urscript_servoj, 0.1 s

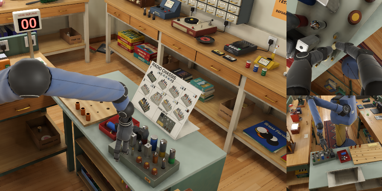R joints 46 141 -81 115 -44 24 -91, 149 -872 87, 20 -1 -98, -96 21 -20, 34, tips 0 -15 174, 15 11 174, -15 72 178. Torso joints 605. Base. Camera -1025 -982 1127, 85 3 -53, 8 -99 6
servoj([0.8048, 2.4620, -1.4166, 1.9987, -0.7677, 0.4128, -1.5837])
rq_move(197)
set_thumb([0.000, -0.015, 0.174])
set_index([0.015, 0.011, 0.174])
set_middle([-0.015, 0.072, 0.178])
set_torso([0.605])
set_base([0.000, 0.000, 0.0000])

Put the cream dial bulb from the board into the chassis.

servoj([0.8741, 2.4737, -1.4106, 2.0719, -0.8037, 0.2410, -1.1776])
rq_move(222)
set_thumb([0.000, -0.010, 0.173])
set_index([0.015, 0.005, 0.172])
set_torso([0.606])
